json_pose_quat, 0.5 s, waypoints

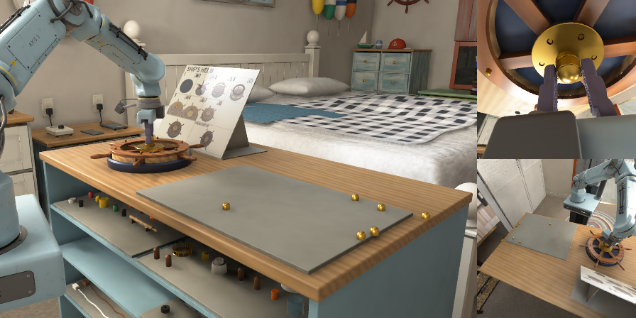R 525 424 71, -1 -1 -100, -50 -87 1, 27. Base. Camera 95 -767 332, 51 82 -25, 85 -53 1
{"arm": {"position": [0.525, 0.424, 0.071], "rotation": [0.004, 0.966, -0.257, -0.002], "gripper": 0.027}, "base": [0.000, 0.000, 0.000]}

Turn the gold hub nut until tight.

{"arm": {"position": [0.531, 0.413, 0.070], "rotation": [0.004, 0.704, -0.711, 0.005], "gripper": 0.000}}
